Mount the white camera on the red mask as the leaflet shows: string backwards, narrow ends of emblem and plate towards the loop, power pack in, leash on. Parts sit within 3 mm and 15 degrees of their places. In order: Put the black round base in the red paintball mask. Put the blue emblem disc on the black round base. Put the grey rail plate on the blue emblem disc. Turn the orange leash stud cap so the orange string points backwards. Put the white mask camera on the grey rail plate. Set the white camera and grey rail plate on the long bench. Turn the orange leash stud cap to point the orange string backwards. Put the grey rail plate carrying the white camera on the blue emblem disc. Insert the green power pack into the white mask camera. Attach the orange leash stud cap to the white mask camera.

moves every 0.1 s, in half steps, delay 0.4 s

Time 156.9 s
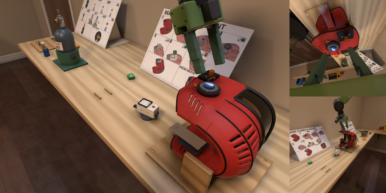C536 R538553347529588462580499560060e475421296

R497508491525500520500
R499510493524500519500
R499516496515502513500
R500518494508502506500
R499518499506500503500
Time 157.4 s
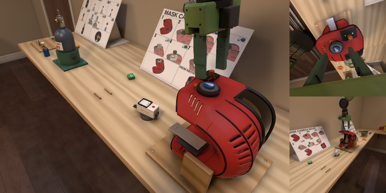C536 R537555344511598485581500559060e480415284

R501514499504500504500
R501508501
hold
hold
hold
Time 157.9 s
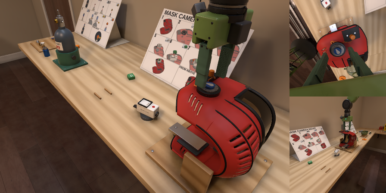C536 R537559342501600498581500558060e484414280

R499508499
R497514500
R496516501
R496516501
R499514501
